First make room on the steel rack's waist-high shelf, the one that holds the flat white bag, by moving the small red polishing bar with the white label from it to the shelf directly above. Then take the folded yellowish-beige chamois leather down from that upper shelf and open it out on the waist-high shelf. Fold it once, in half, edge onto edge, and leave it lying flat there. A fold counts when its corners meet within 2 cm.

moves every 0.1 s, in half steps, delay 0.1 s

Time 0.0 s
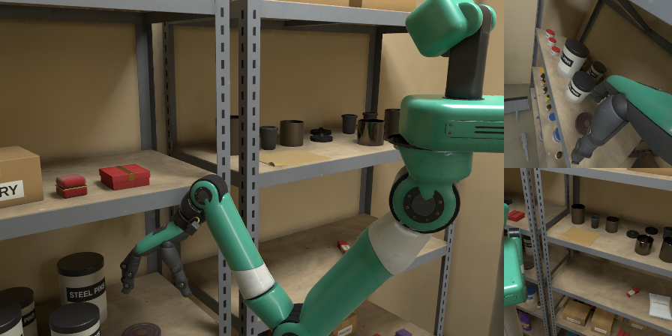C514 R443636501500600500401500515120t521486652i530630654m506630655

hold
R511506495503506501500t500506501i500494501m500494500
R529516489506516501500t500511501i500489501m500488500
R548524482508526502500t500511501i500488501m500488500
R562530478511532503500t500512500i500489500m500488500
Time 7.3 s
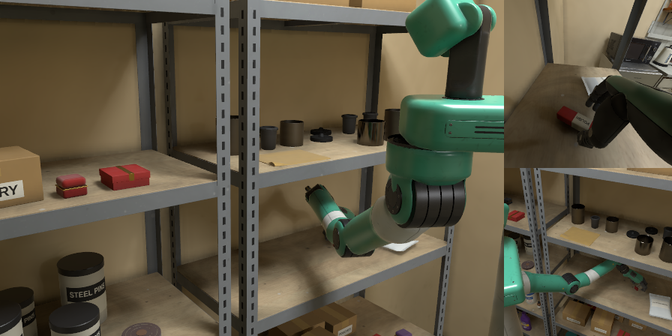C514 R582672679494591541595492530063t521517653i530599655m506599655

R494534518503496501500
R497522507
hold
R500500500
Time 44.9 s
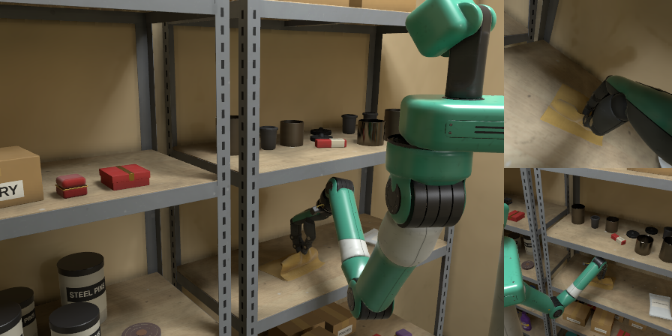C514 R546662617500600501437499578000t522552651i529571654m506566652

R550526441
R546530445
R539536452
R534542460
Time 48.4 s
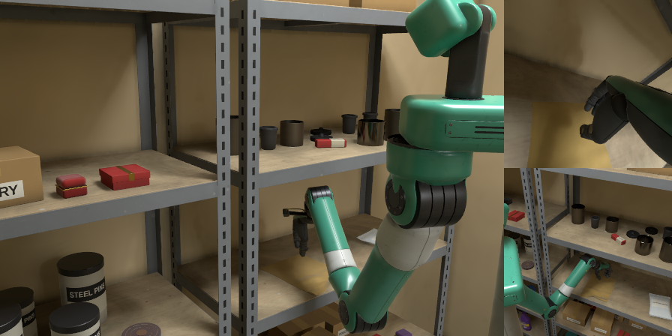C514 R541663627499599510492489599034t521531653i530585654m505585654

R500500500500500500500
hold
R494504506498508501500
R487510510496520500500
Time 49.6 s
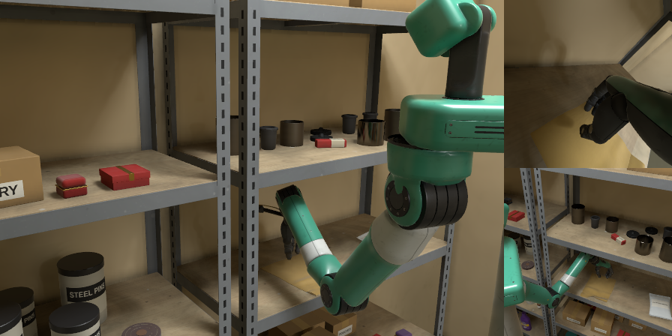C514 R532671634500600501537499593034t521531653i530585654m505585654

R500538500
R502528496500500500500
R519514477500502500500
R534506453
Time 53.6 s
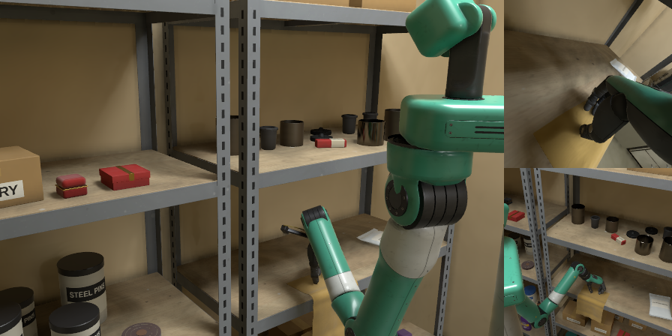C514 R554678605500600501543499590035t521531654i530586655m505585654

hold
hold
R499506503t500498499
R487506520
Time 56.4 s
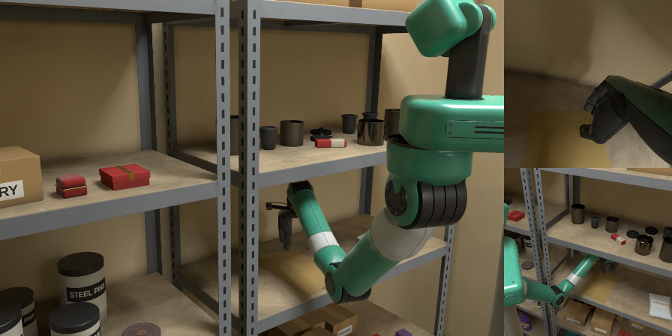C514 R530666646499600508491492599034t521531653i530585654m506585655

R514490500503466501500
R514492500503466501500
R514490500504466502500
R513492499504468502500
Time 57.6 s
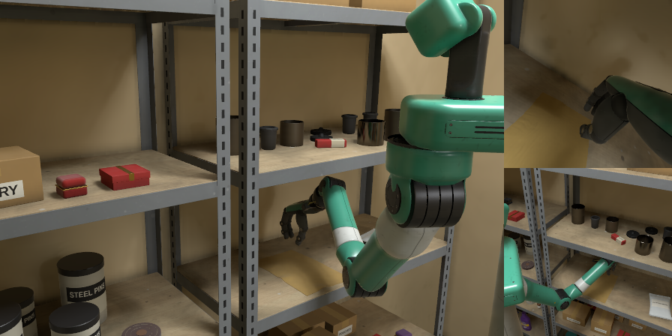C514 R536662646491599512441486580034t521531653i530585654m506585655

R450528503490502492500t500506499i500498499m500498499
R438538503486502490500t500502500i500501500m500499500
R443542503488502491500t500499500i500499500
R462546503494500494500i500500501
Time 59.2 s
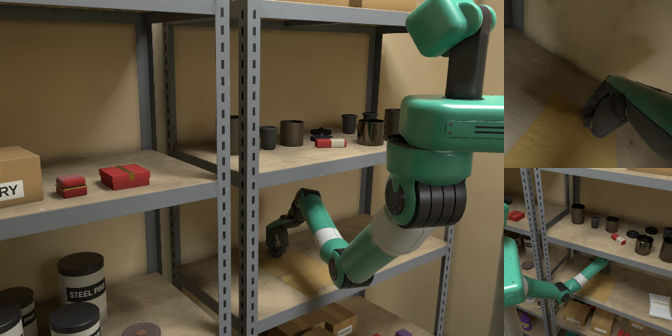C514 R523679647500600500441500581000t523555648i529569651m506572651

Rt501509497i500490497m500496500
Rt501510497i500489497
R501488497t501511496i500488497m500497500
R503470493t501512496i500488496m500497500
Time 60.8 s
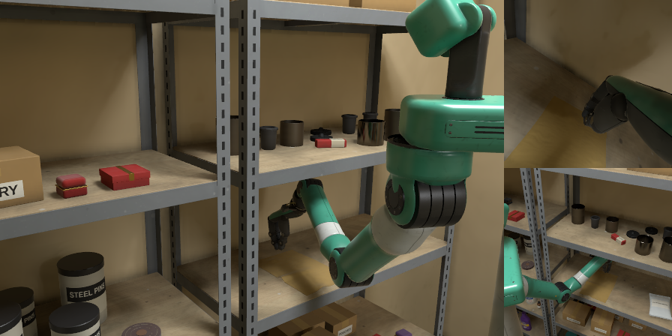C514 R524669645501600499441501581000t521554652i530566654m505562653

Rt501481501i501518502m500521503
Rt500477502i501522502m500515501
Rt499483502i500515501m501512500
hold
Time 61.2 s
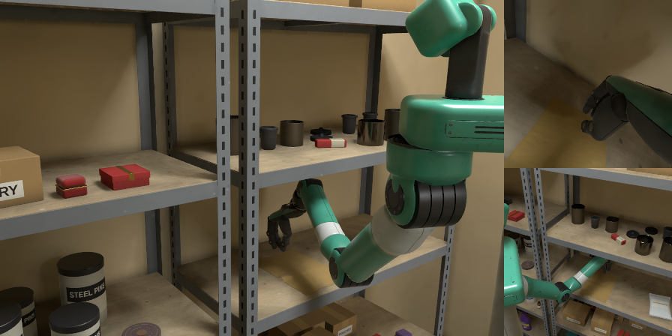C514 R524669645501600499441501581029t521534653i531585656m505582654

Rt500496500i499501499
hold
hold
R500504500i500499500
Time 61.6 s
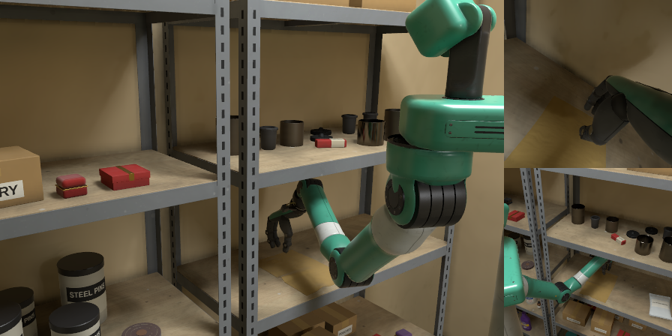C514 R524669645501600499441501581039t521528653i530588654m506587654

R498518501501500502500t500501500
R494532501505500504500
R496534500
R498530501
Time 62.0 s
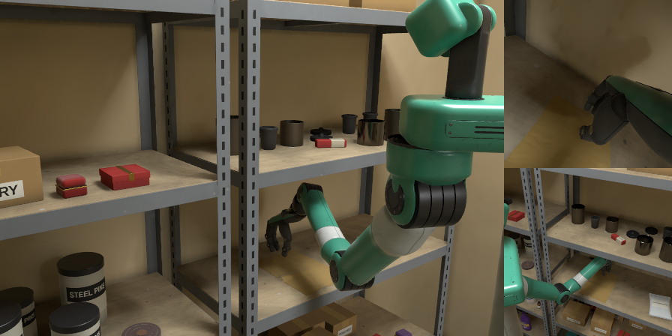C514 R523674645499600501441498581038t521529653i530587655m506588654

R500524500
R500518500t500502500i500498500m500498500
R500508500t501503500i500497500
Rt501511498i500493498m500496499
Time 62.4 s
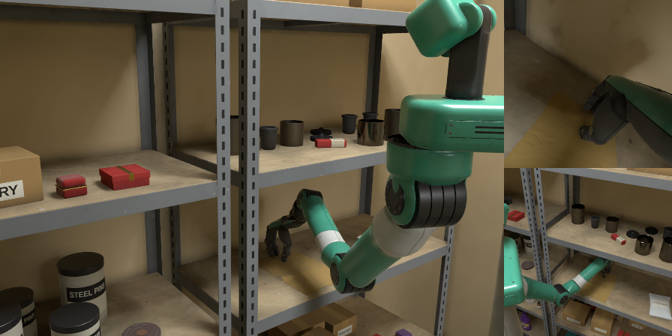C514 R523678645499600501441498581037t521529653i530585655m506586654

Rt502522495i499487497m500493498
Rt503526493i499484496m500491497
R500504500500500500500m500493498
Rt501511497i500491498m500494499
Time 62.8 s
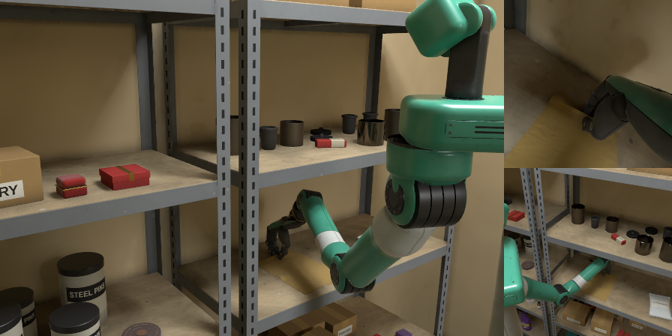C514 R523678645499600501441498581004t523551648i529572651m506578652

Rt500506499m500496500
R500500500499500498500t500504499i500495499
Rt499502500i500496499m500498501
Rt499498501i500498500m500500501
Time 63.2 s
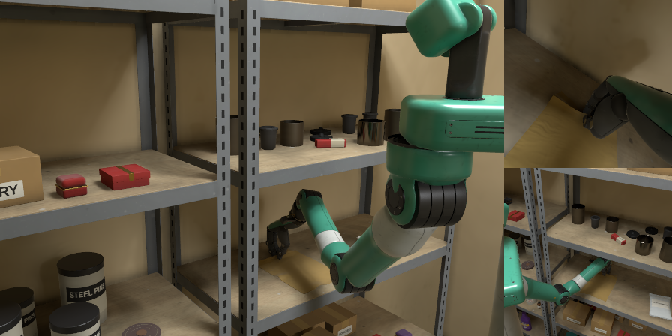C514 R523678645500600501441499581000t523552649i529572652m506574652

Rt499495503i500499501
Rt499494503i500501501m500501501
Rt499493502i500502501
Rt499496501m500501501
Rt500496501i500503501
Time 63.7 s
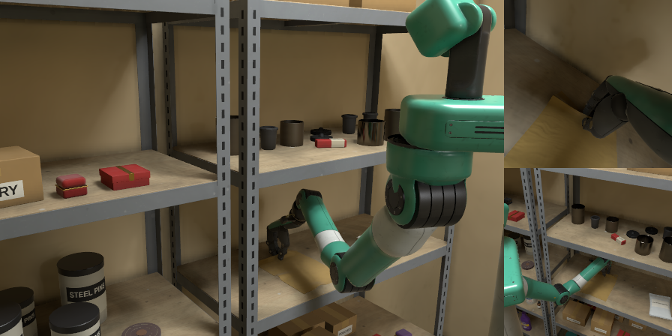C514 R523678645500600501441499581007t522546651i529571653m506574653

Rt500497501
Rt500503500i500498500m500498500
Rt501513496i500492498m500495499
Rt502522492i500486495m500492497
Rt502520492i500488495m500493497
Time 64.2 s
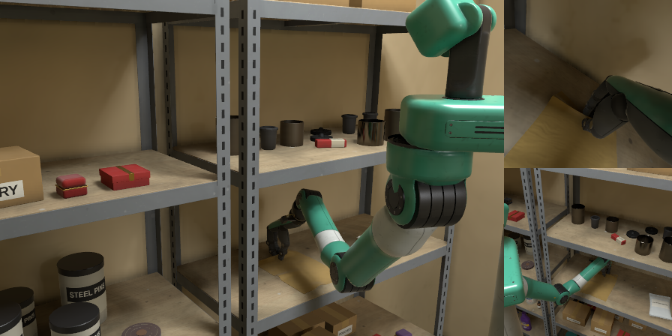C514 R523678645500600501441499581000t522549651i529569653m506571653

R502490496i500488495
R505472492
R506458491m500497499
R506456491i499487495
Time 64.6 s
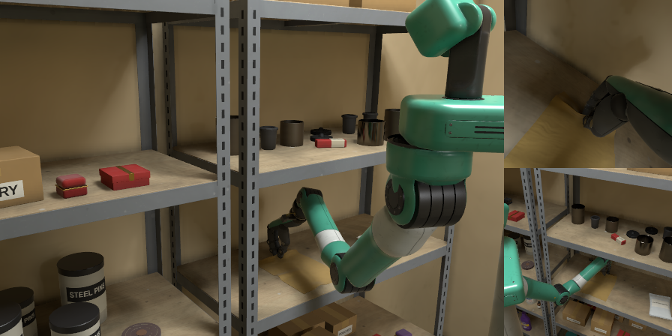C514 R524674644500600501441499581000t522551650i530569653m506567651

R504470495t502518493
R501486497
Ri500486495
R500500500m501497499
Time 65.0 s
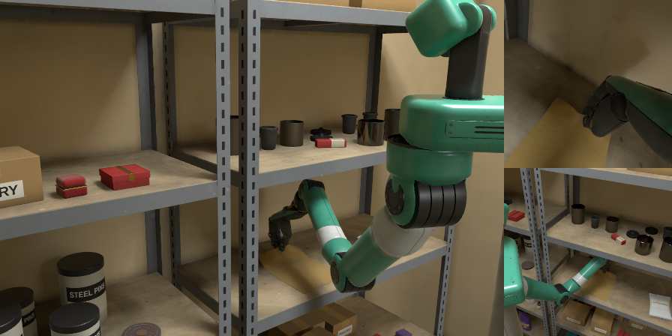C514 R525669643500600501441499581000t522551650i530569653m506567651

hold
Rt502518493
Rm500496499
Ri498485495
Rt502519492i498485494
Rm500496498
Rt503520492i500484494m500496498
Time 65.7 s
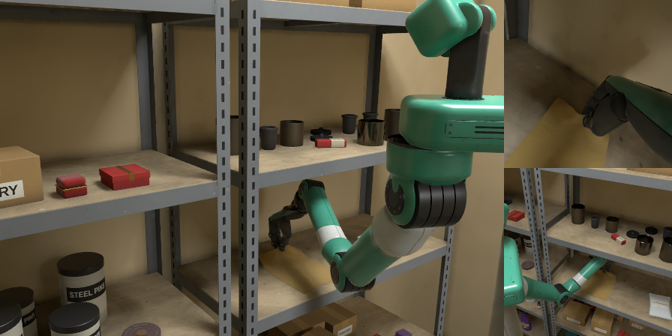C514 R525669643500600501441499581000t521551651i529568654m506566652

R501498497
R513486483
R528470466m501495499
R539464450t503521492
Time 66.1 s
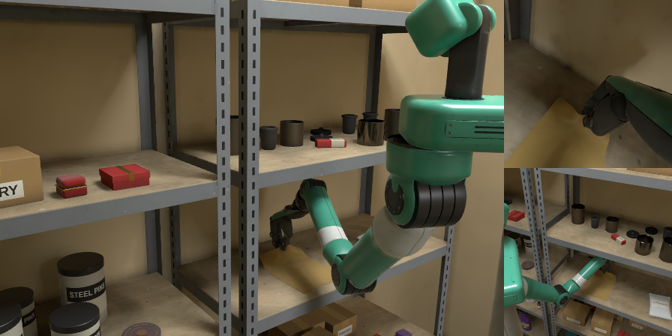C514 R528666639500600501441499581000t522551651i531568654m506566652

R545468439498500501500m500495498
R545480444i498484493
R536490456i498483493m500494497
R519498474
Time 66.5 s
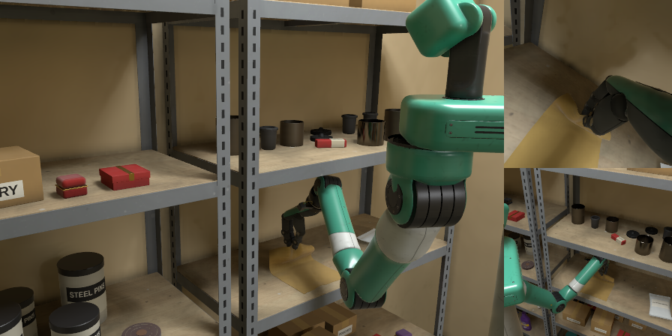C514 R537661628499600502441498581000t522552651i530569654m506566653

Rt503521491
hold
R500498500
hold
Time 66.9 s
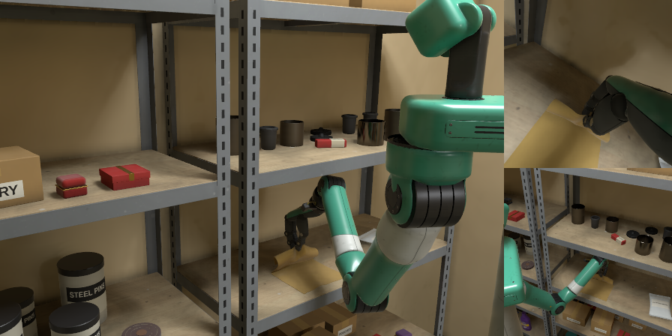C514 R538661626499600501441499581000t522552651i530568654m506566653

hold
hold
hold
hold
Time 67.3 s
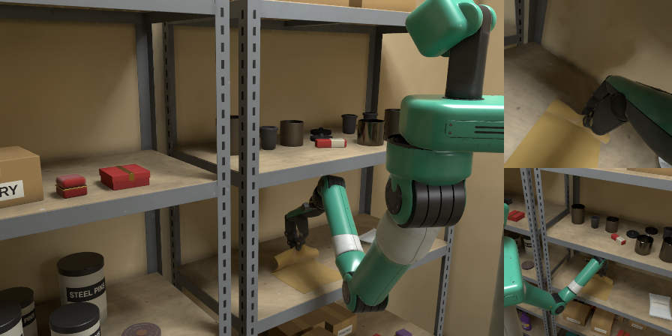C514 R538661626499600501441499581000t522552651i530568654m506566653

hold
hold
hold
hold
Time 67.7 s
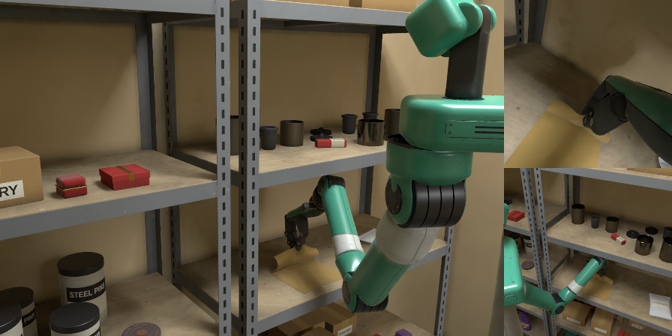C514 R538661626499600501441499581000t522552651i530568654m506566653

hold
hold
hold
hold
hold
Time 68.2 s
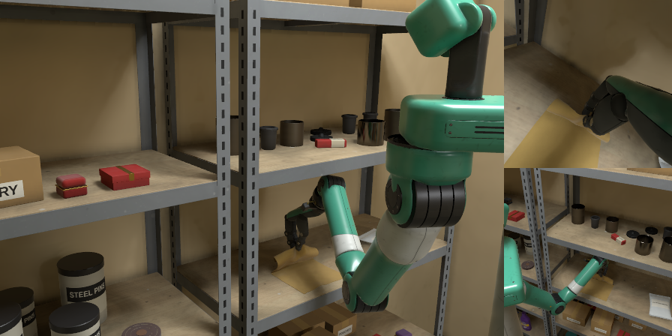C514 R538661626499600501441499581000t522552651i530568654m506566653

hold
R513510483
R526520465
R534528456
R533534454
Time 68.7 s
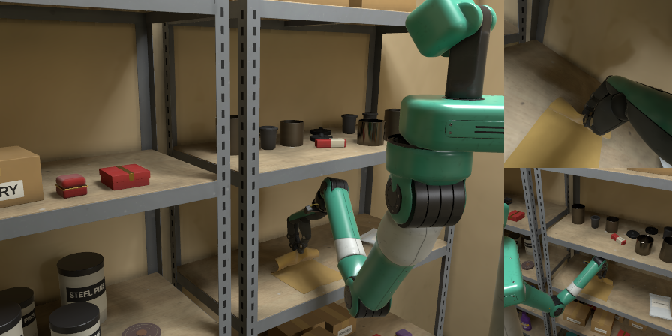C514 R541664621499600501441499581000t522552651i530568654m506566653

R530540458
R526542465
R521540473
R517532478
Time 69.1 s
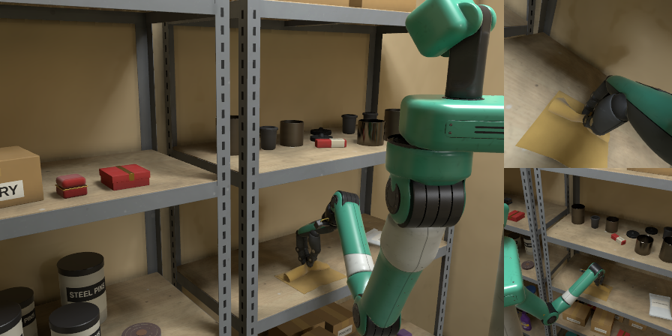C514 R548673613499600501441499581000t522552651i530568654m506566653

R509520485
hold
hold
hold
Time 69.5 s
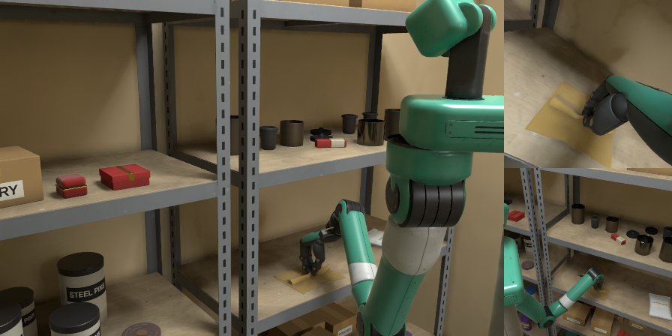C514 R549676610499600501441499581000t522552651i530568654m506566653

hold
Rt502515494i499488495m500498498
Rt501500499i499499498m500505500
Rt500489501i499507500m500510501
Rt500486502i500508500m500511502
Rt500486502i500509501
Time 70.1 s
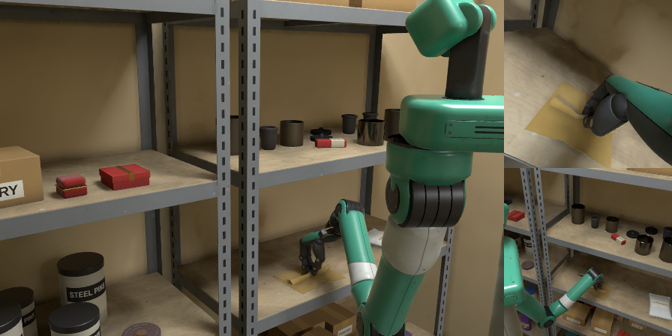C514 R549676610499600501441499581005t521547652i530572654m506573653

Rt500494501i500504501m500503501
Rt500499500
R500498500t500499500i500502500m500502500
R501476502t500495500i500505500m500506500
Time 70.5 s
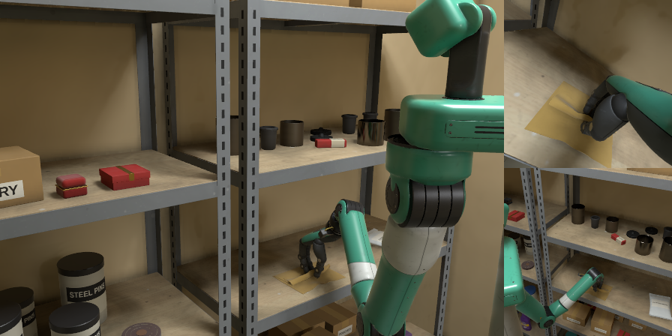C514 R549676610499600501441499581020t521538653i530578655m506578655

R499452503500502500500
R500452512503512501500
R499466522503524501500m500501500
R496478528504532502500
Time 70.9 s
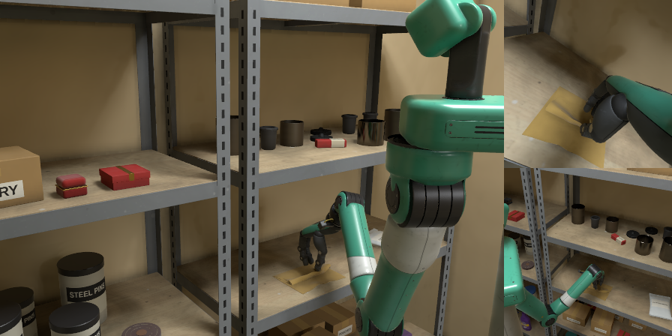C514 R549669611499600502445498583030t521533653i530583655m506583655

R497484530506534501500
R498488532507536500500
R497488533507536500500
R497488533506536501500
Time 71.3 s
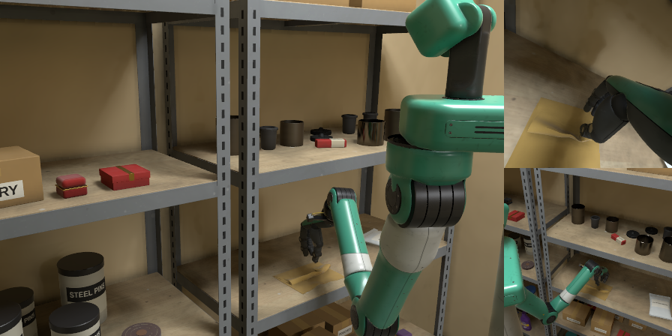C514 R549665619499600506471494596030t521533653i530583655m506583655

R497488530506534501500
R497490525506528501500
R497494518506520501500
R499496510504512500500
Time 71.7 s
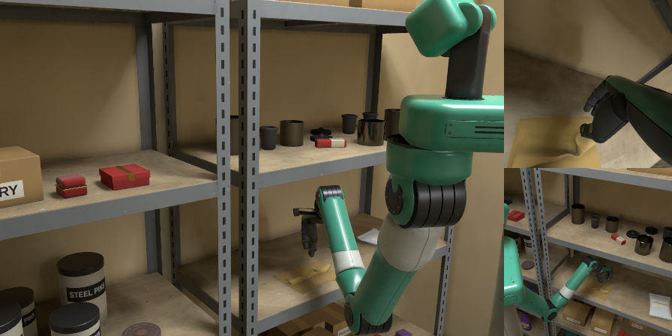C514 R548662625499600509492491599030t521533653i530583655m506583655

hold
hold
R500500500
Rt500498500i500502500m500502500
R496502498498508501500
